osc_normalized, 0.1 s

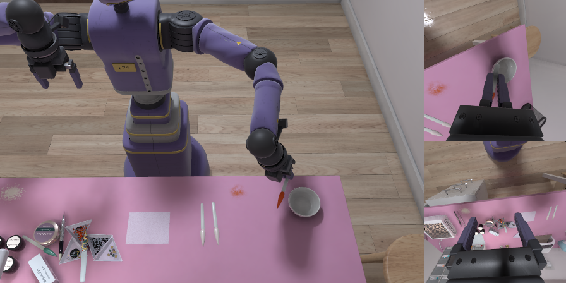R 284 -119 285, 0 0 -100, 0 100 0, 68. L 428 422 97, -4 47 -88, 45 80 41, 8. Camera 826 229 845, -56 0 -83, 1 100 0

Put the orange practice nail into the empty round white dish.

[0.000, 0.000, 0.000, 0.000, 0.000, 0.000, -1.00, -0.002, 0.042, -0.012, 0.007, 0.008, -0.011, 1.00]
